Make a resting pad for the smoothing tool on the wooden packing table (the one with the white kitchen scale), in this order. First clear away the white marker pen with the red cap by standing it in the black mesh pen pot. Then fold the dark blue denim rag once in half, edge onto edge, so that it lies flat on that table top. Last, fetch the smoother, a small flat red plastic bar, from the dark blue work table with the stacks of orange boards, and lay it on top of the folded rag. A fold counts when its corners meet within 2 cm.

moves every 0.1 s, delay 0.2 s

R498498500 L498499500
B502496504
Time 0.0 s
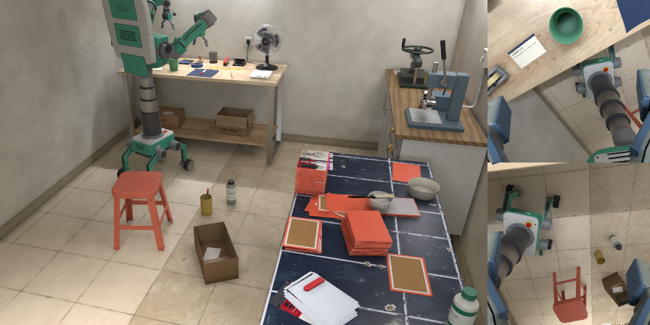C528 R408698999500600500584500446116e432631999 L331679999500600500584500446116e251614999

B507486513
B514474526
R505501498 B520462537
L509498496 B525453545
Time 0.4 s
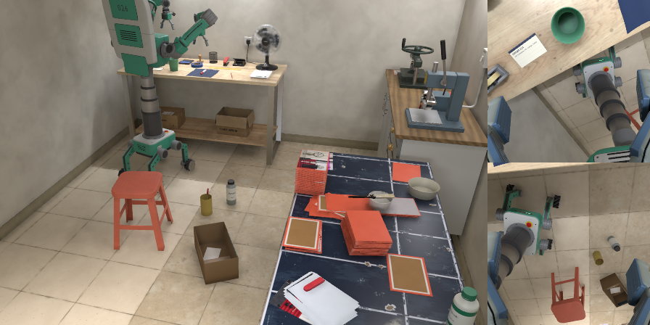C528 R410697999501600500587499450116e439631999 L330679999501600500587499450116e254614999

B528449550
B528449551
B526453548
B523460541
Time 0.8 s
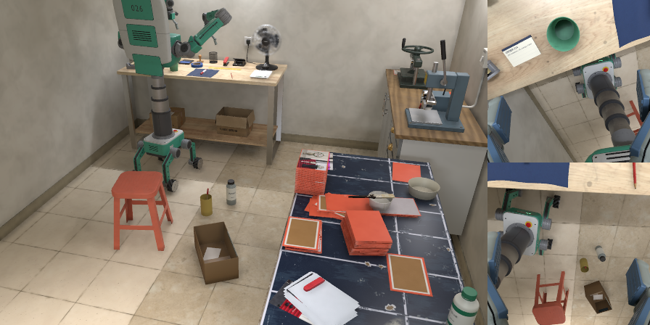C528 R429698999499600500593501463116e467631999 L340678999499600500593501463116e267614999

B517471531
B510483519
hold
hold
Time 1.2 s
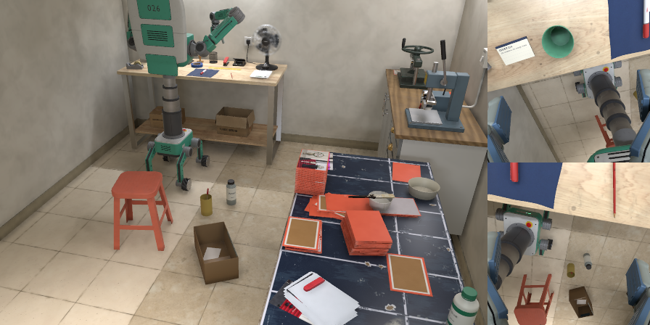C528 R439699999499600500596501472116e482630999 L344679999499600500596501472116e273614999

hold
hold
hold
hold
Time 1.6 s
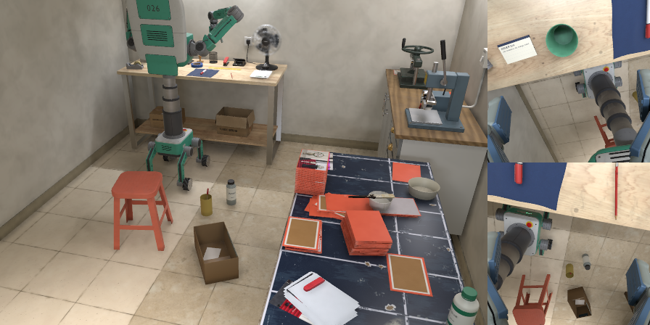C528 R435698999500600500596500472116e481630999 L340679999500600500596499472116e272614999

hold
hold
hold
hold
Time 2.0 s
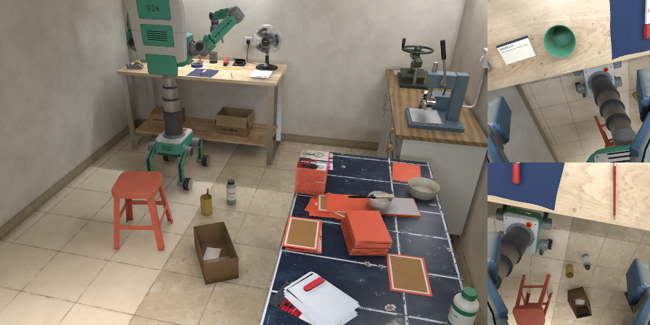C528 R438698999500600500596500472116e483631999 L343678999500600500596500472116e274614999

R493505508499500500493 B500500500
R488513518498500500481
R483522528497500501500 L499499500
R479527534497499501471
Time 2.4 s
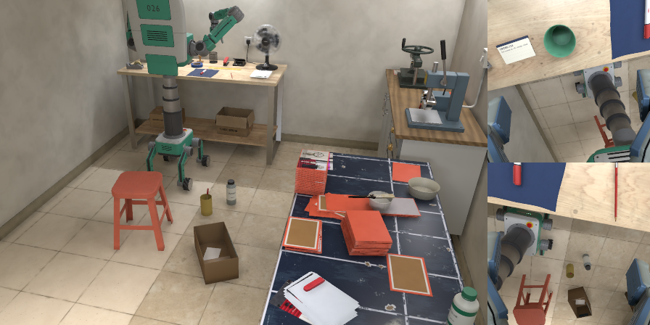C528 R435701999500600498596500472114e480630999 L342678999500600500596500472116e274614999

R477529536497499501500e479510551
R476529537497500501487e477515552
R476530538497500501500e475519550
R476530538497499501487e474523548
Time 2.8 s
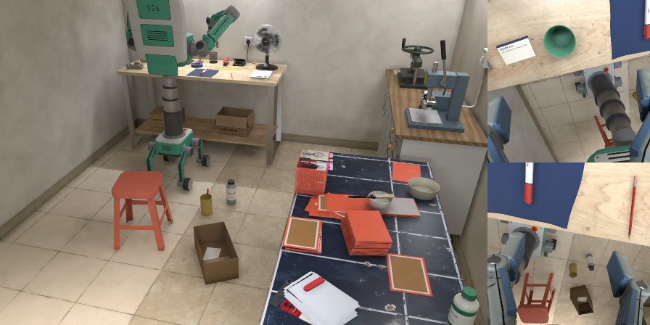C528 R426714999498600492596500473073e471633999 L342679999500600500596500472116e274614999

R477531537497499501500e474526546
R478533535497500501489e473529543
R479537531498500501500e474533539
R481541527498499501495
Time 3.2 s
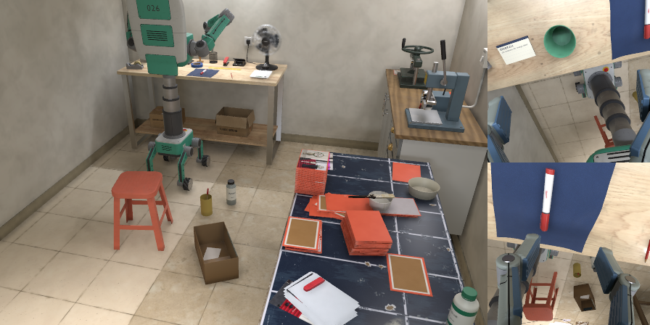C528 R417728999497599486596500474049e459644999 L342679999500600500596500472116e274614999

R485543519
R488543511499500500500
R493535503
R498524499e498518508
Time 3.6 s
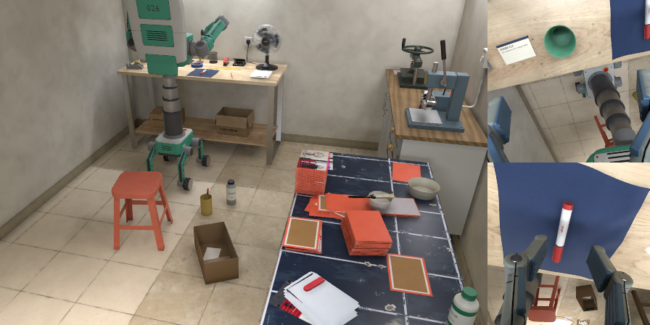C528 R410747999496598483597499474044e450657999 L342679999500600500596500472116e274614999

R500511497
hold
hold
hold
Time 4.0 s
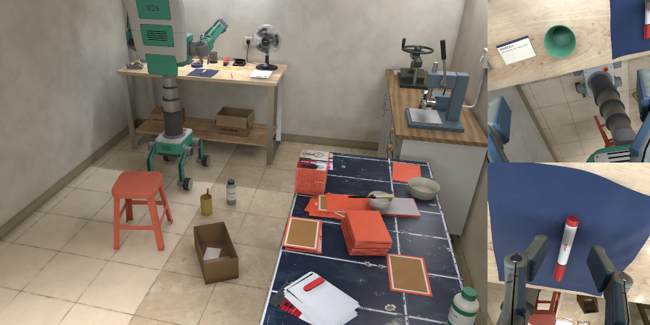C528 R409754999496598483597499474044e450661999 L342679999500600500596500472116e274614999

hold
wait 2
R501497498
hold
hold
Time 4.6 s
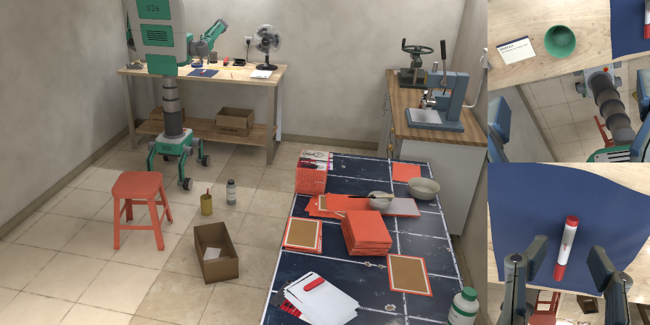C528 R409754999496598483597499474044e450661999 L342679999500600500596500472116e274614999

hold
R499509497
R499520495500500501500
R500526494500499501500
R500524494
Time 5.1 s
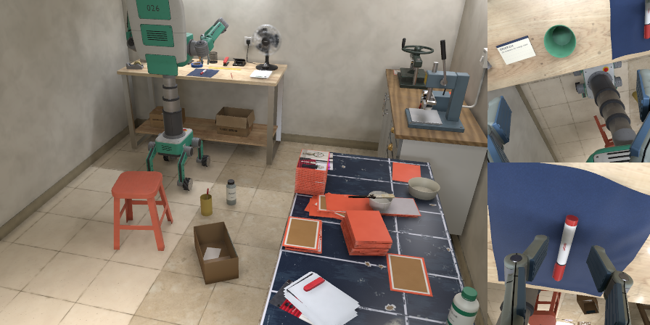C528 R409757999496598483597499474044e450663999 L342679999500600500596500472116e274614999

R499520495e500515504
R499513496501500500460e501512503
R500507497501500500460
R500503498500500500460
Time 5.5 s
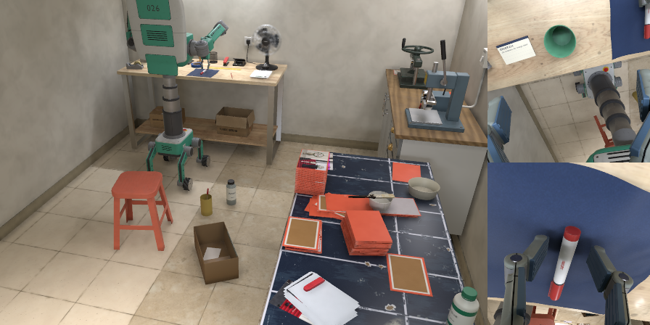C528 R409767999495598483597500475044e450668999 L342679999500600500596500472116e274614999

hold
R500499499500500500460
R500498499
hold
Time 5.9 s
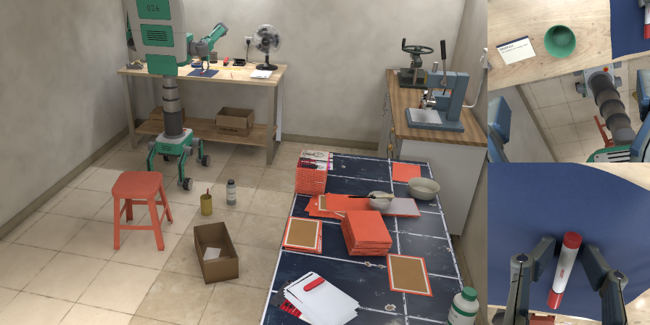C528 R409769999495598483597500475017e450669999 L342679999500600500596500472116e274614999

hold
hold
R500486499
R500473499
R501459502502500500500
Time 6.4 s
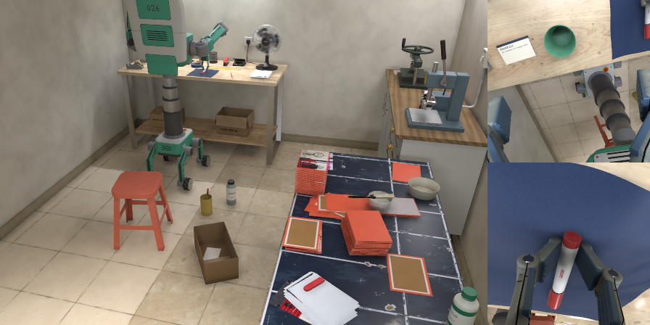C528 R409769999495598483597500475017e450667999 L342679999500600500596500472116e274614999

R501452506504500500500e504477490
R503450515508499499500e502477490
R505454525512498498500e499480492
R506461532516498497500
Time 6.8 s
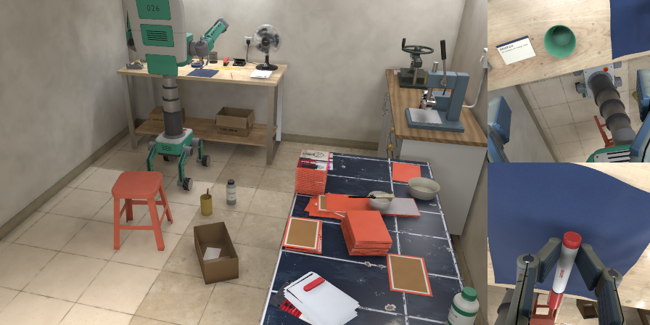C528 R409751999496599488597501475017e452656999 L342679999500600500596500472116e274614999

R506469535518497497500
R506471536519497497500
R507471536519498498500
R506472536519498498500e498495498
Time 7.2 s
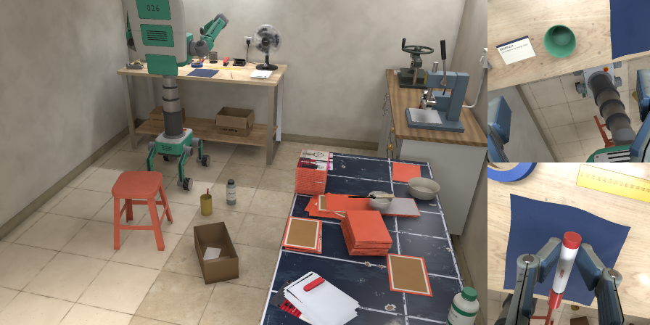C528 R412735999500599511598503480017e450648999 L342679999500600500596500472116e274614999

R506474537519497497500
R507477538519497497500
R506478538519497498500
R506480539519497498500
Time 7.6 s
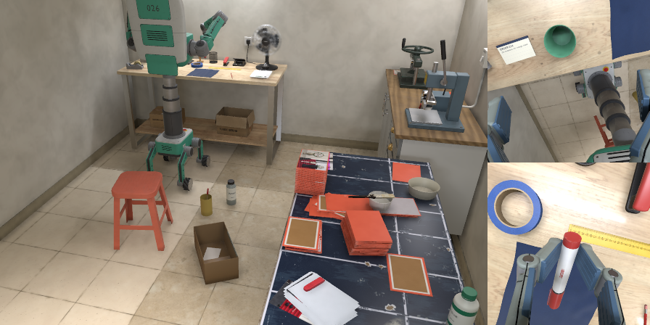C528 R415724999503592539599504484017e448645999 L342679999500600500596500472116e274614999

R507482539519498497500e492508508
R507486540519498497500
R507488541519497498500
R507489541520497498500
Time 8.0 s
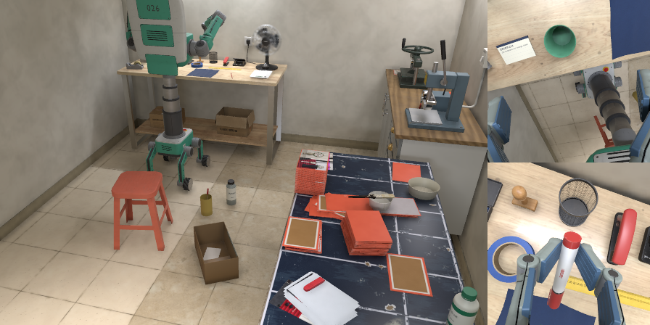C528 R418716999504578562599504489017e445647999 L342679999500600500596500472116e274614999

R508490541520498497500
R507493540518498497500e482525517
R506494538517498498500e484531518
R505497529514498499500e487529515
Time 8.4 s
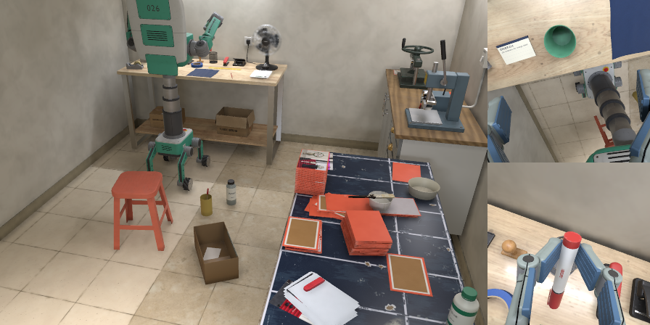C528 R421712999504558582600502494017e438653999 L342679999500600500596500472116e274614999

R503498518510499499500
R501498508
hold
hold
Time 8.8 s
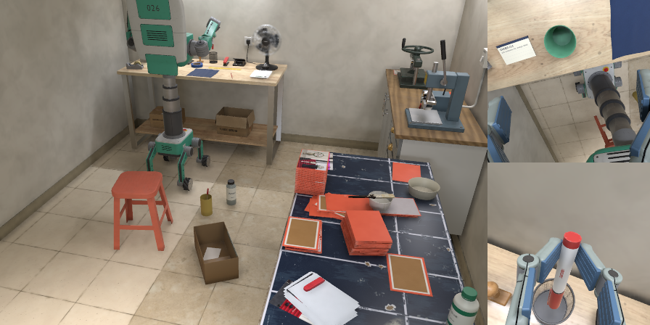C528 R423711999503543590600501497017e434661999 L342679999500600500596500472116e274614999

hold
hold
R501510497
R501521498501499499500
R501532498
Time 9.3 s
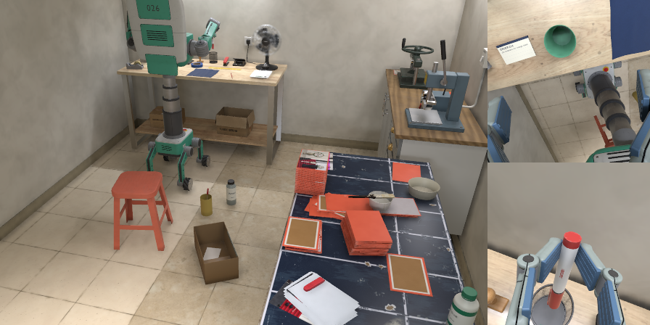C528 R423711999503542590600501496017e434662999 L342679999500600500596500472116e274614999

R501538497
R501540495
R501537493
R501531493
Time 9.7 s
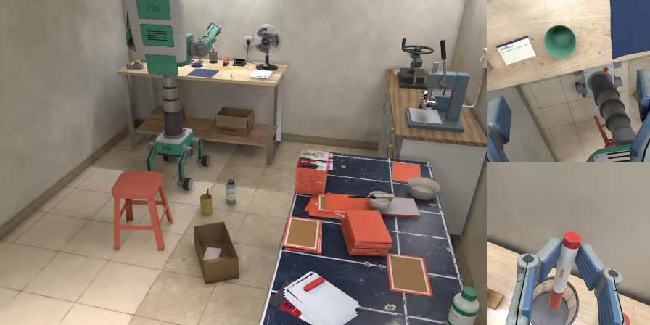C528 R423726999503542591600500497017e438674999 L342679999500600500596500472116e274614999

R501524494
R500517495
R500513495500500500517
R500508496
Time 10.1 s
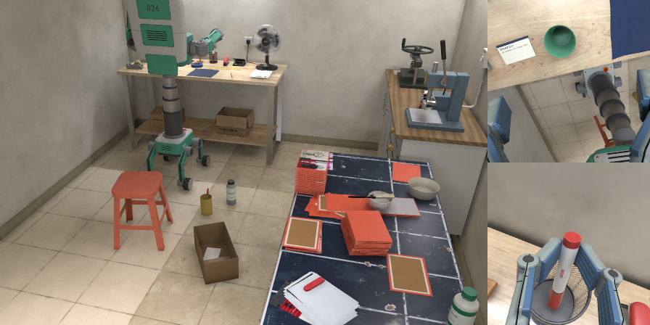C528 R423739999503542591600500497017e441683999 L342679999500600500596500472116e274614999

R500504497
hold
hold
hold
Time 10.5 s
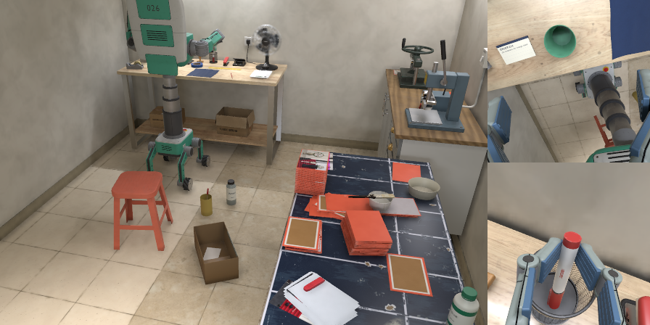C528 R423743999503542591600500497019e441685999 L342679999500600500596500472116e274614999

hold
hold
hold
hold
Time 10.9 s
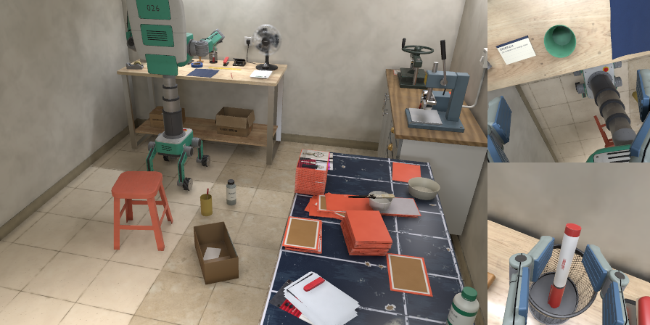C528 R423743999503542591600500497034e441685999 L342679999500600500596500472116e274614999

hold
R500498497
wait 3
R500491489499503502500 L503503495500504500500
R500482479497506504500 L507509492500508500500
R501474468495510506500 L510514488500512500500
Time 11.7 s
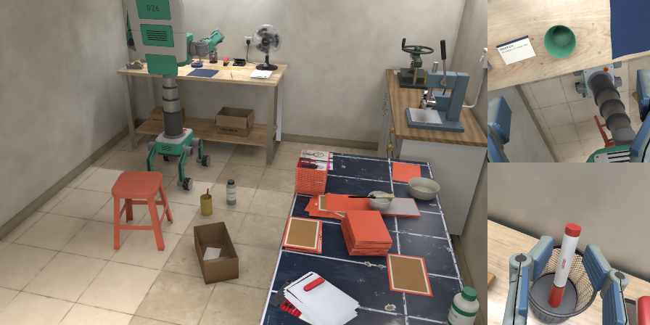C528 R423743999503542591600500497034e443683999 L342679999500600500596500472116e274614999

R501473460494513508500 L513518486500514500495
R501477456493514509500 L514519485500515500500
R500484456493514510500 L514520485500515500488
R500491456492515510500 L514520486500515500500
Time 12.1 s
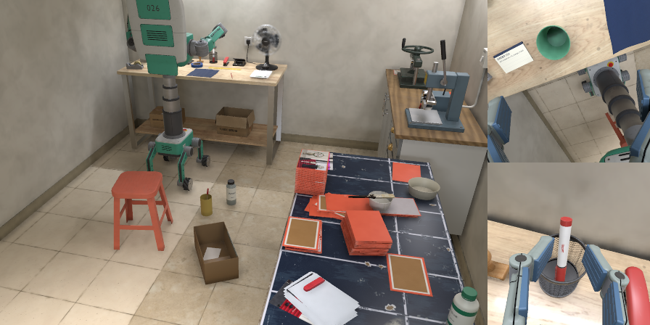C528 R423732999512549586598509481034e450666999 L347686999500600500589500454116e276615999

R499498457492515509500 L513519486500514500482
R499501458492515509500 L513518486500514499500e508509511
R499503457493515510500 L512518487500514499494e508509512
R499503457493515510500 L512518487500513500500e510509510
